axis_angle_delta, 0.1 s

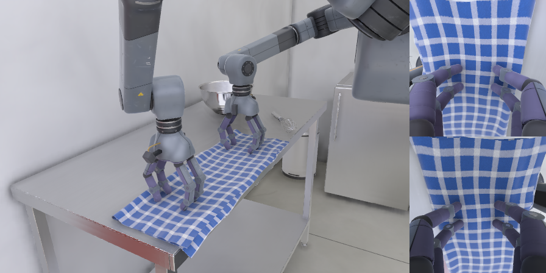R 479 -90 19, -1 0 -100, -100 0 1, 66, tips 22 -42 176, 22 44 176, -22 42 175, -22 -42 176. L 481 290 19, -1 0 -100, 100 0 -1, 62, tips 22 39 176, 22 -41 176, -22 -41 176, -22 39 176. Camera 16 858 453, 51 -78 -35, -85 -53 -4

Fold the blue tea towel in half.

right position: 2.7 0.0 -0.2; rotation: 0.29 -0.96 0.05 0.4; gripper: 6.4; thumb: 0.0 0.0 0.0; index: 0.0 -0.3 0.0; middle: 0.0 0.0 0.1; ring: 0.0 0.0 0.0
left position: 2.8 0.0 -0.2; rotation: -0.25 -0.97 0.00 0.4; gripper: 5.9; thumb: 0.0 0.0 0.0; index: 0.0 0.3 0.0; middle: 0.0 0.1 0.0; ring: 0.0 0.0 0.0
